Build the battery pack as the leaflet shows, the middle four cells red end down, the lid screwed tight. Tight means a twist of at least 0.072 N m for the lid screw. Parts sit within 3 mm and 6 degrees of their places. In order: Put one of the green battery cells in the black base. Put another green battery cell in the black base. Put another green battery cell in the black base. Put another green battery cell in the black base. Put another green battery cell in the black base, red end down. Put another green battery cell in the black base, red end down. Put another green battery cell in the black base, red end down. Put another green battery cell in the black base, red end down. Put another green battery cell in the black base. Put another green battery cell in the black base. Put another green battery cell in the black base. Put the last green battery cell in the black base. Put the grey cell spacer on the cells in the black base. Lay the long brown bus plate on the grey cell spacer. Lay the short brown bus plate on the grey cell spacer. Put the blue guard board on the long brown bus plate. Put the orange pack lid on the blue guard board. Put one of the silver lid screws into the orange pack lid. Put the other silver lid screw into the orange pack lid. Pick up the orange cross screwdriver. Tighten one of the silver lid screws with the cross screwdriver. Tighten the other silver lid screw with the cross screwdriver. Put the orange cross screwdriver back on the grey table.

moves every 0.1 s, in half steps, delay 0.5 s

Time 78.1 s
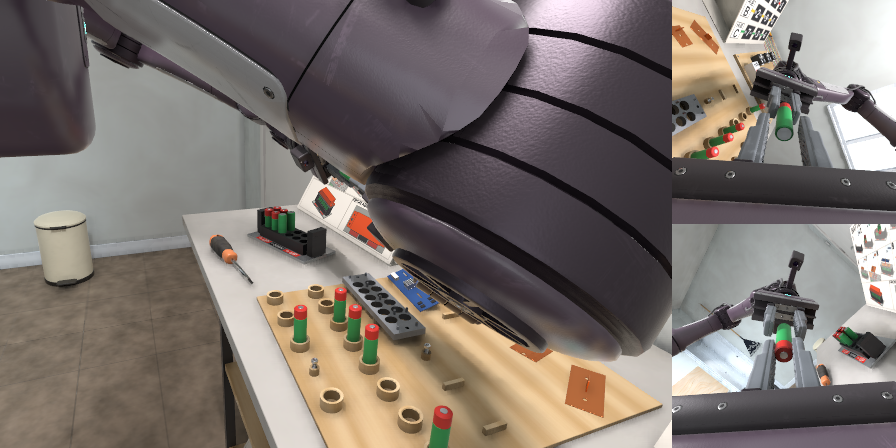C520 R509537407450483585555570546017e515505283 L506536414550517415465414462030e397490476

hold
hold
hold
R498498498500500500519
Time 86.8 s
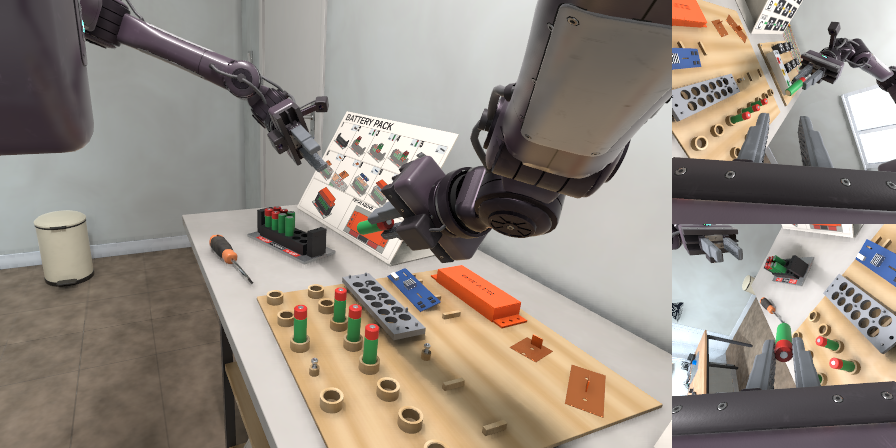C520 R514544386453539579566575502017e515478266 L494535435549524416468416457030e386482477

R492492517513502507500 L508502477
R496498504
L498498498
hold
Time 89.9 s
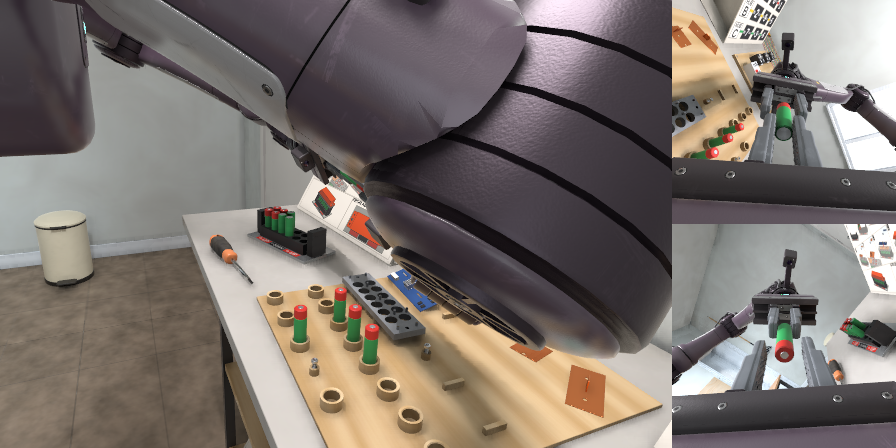C520 R509537407451482585544580542036e515505283 L507535414549517415464414463017e398490476

R575428439482498500500 L464536591551500531500
R576420444480500502500 L466542595559500536500
R576418444480500502500 L466542599562500539500
R574418445482498500500 L464540599564502539500e550448499
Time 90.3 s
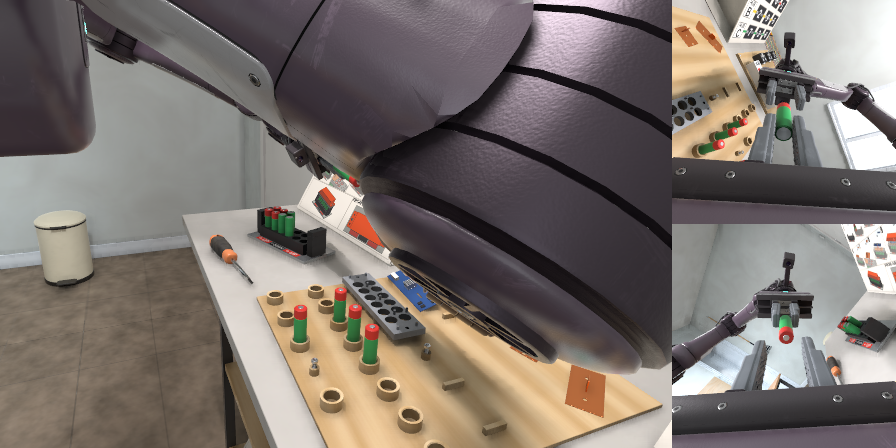C520 R513537401451484586544580540036e514503279 L503535421549520415466415460017e393487476

R574420447482498500500 L461540601564502539500e559448498
R561434456484500500500 L463538603564500539500
R543450468488500501500 L461536603564500539500
R524470480 L464534591557500536500
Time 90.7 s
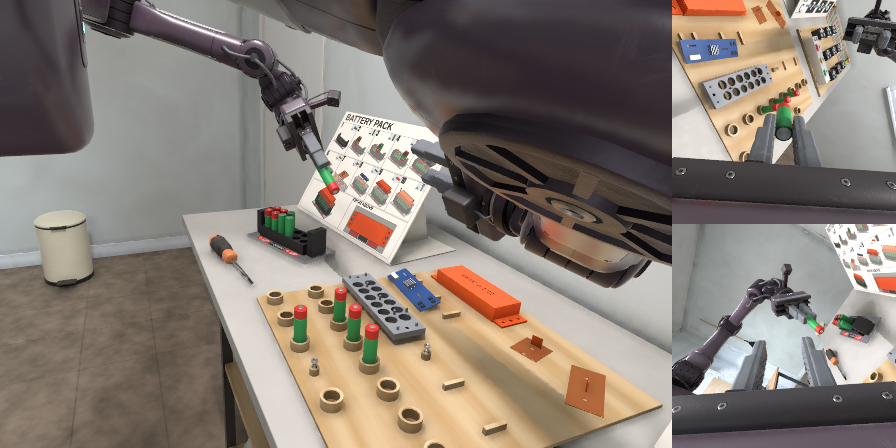C520 R530523387451495587543586529036e514490268 L496542441542558430483429432017e392476478

R507486491498498500500 L473536568545500527500
R498496498 L482546542530500517500
R496498502500500500500 L490558523
L495560510
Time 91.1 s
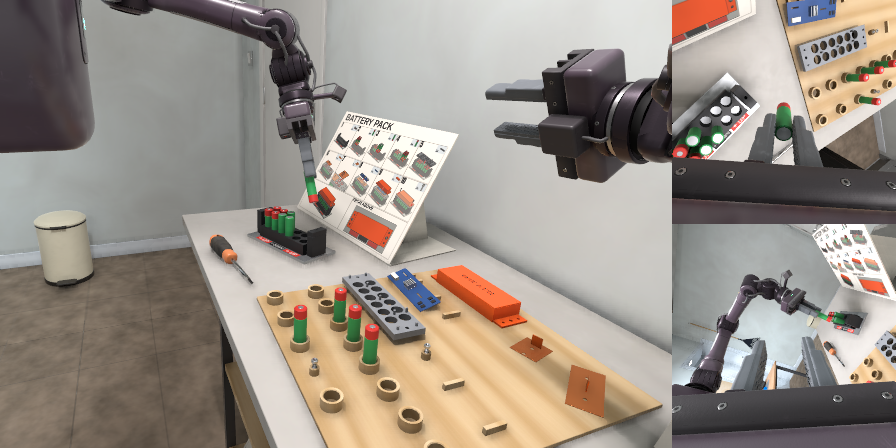C520 R545506376451506587542589518036e513479264 L488551463520592466497466406017e402466477

L496554502
L498538500
L498516500
hold
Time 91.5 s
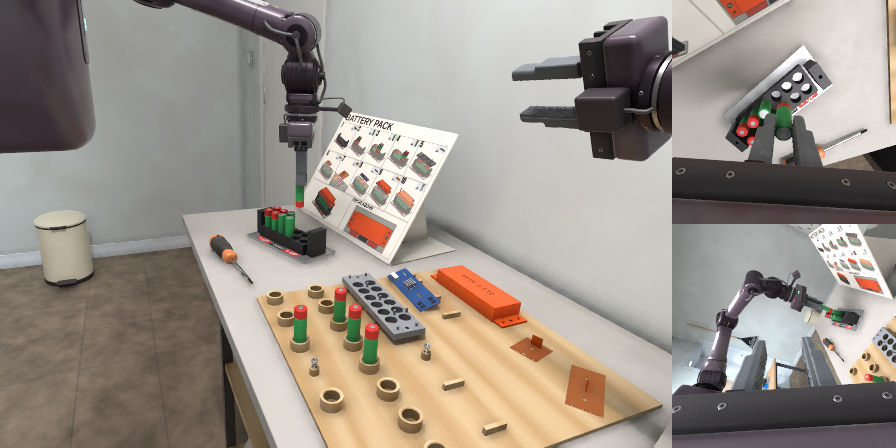C520 R549502373450509586541590515036e514476264 L483560478501600498501498400017e413464475

hold
L498498498
L498504498
L498508498
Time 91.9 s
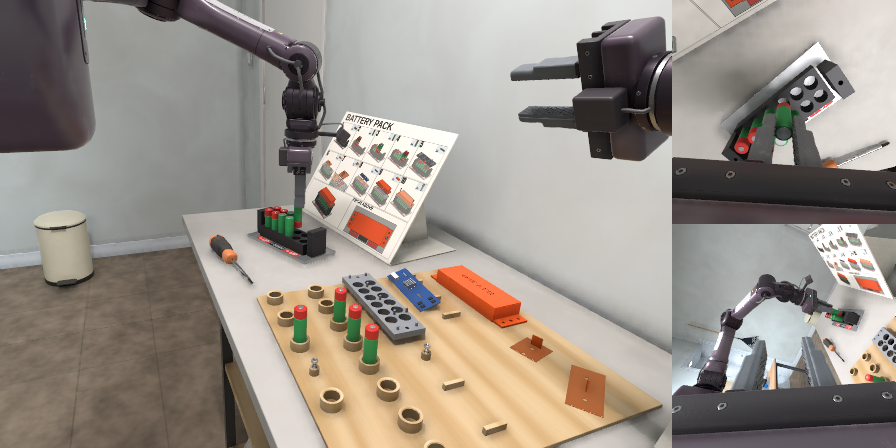C520 R549502374450509586541590515036e514477264 L483571480500600500501500400017e416469475

L498510500
L498510500
L496510500
L498510498
L498510500
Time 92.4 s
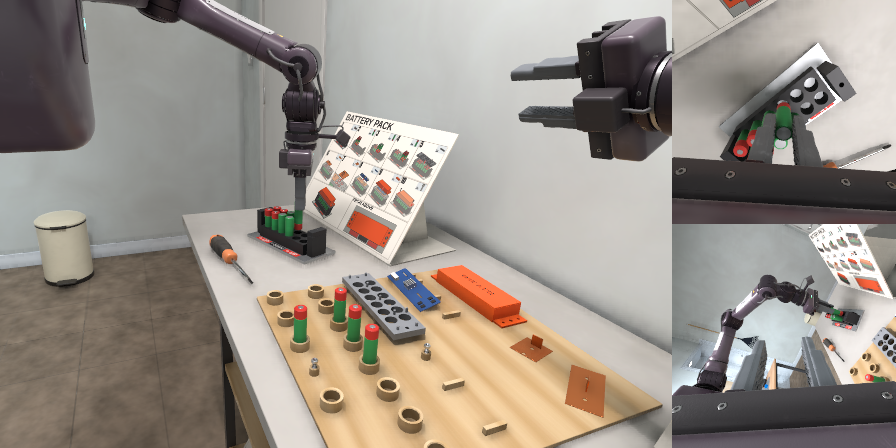C520 R549502373450508586541590515036e514477264 L483572480500600500501500400017e416469475

L498508500
L498510498
L498510498
L498510498
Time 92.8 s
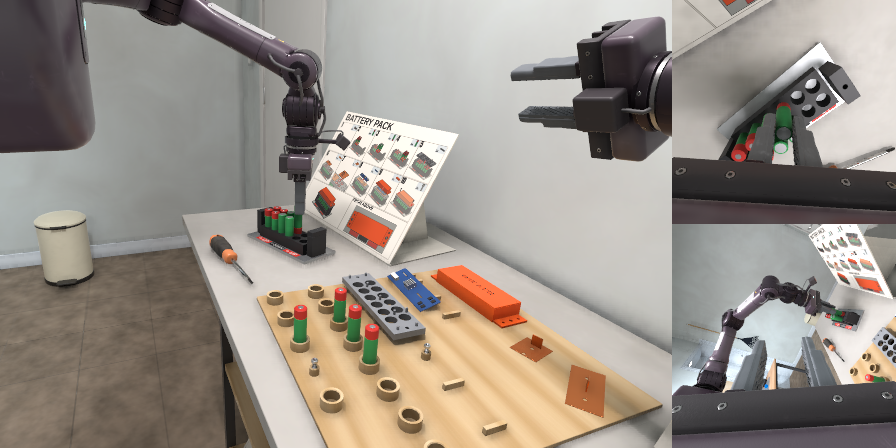C520 R549502374450508586541590515036e514477264 L483575480500600500501500400017e416470475

L498510500
L498508500
hold
hold
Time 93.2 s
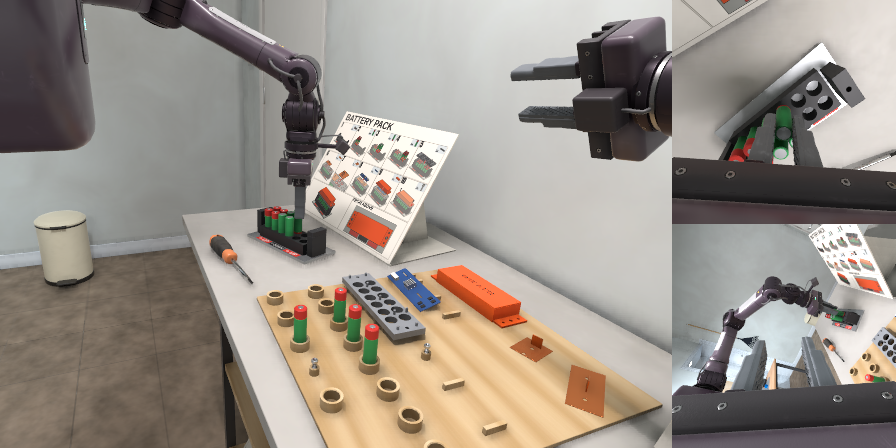C520 R549502374450508586541590515036e514477264 L483577480500600500501500400017e417472475

L498498498500502500510
L498498498500502500506
L498498498500500500500
hold
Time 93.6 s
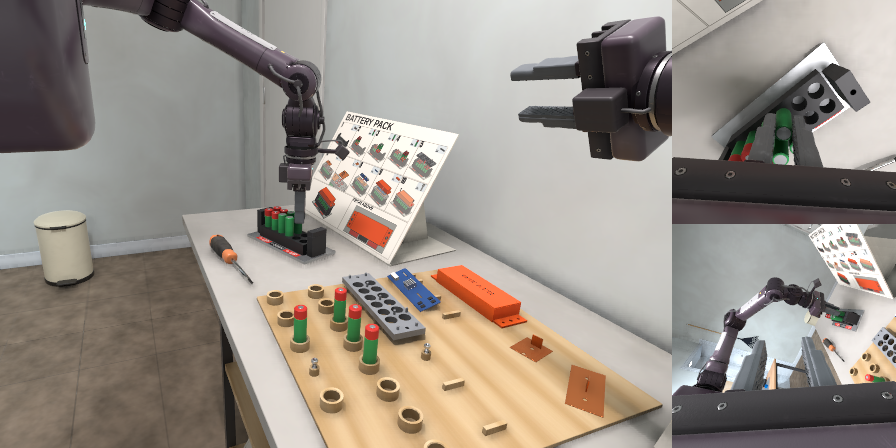C520 R549502374450508586541590515036e514477264 L483580480500600500501500400017e418473474

hold
L498500500
Le512496497
L496482500
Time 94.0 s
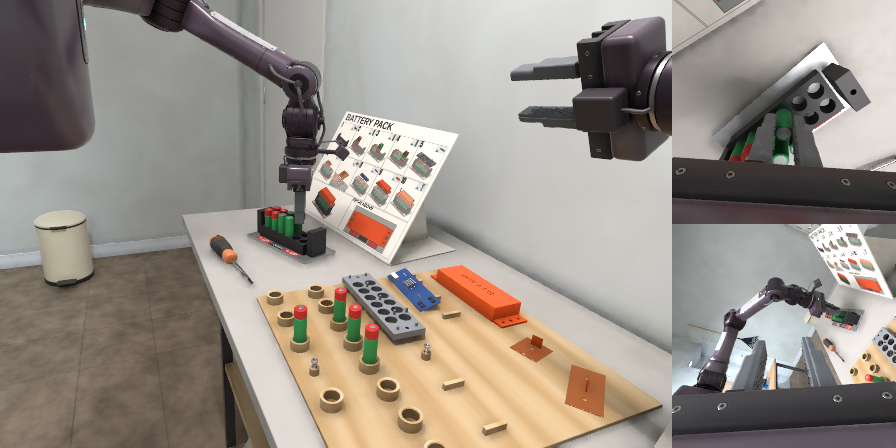C520 R549502374450508586541590515036e514477264 L483580480500600500500500400017e418473474

L498458498500500500513
L507454469
L518466427
L529482396
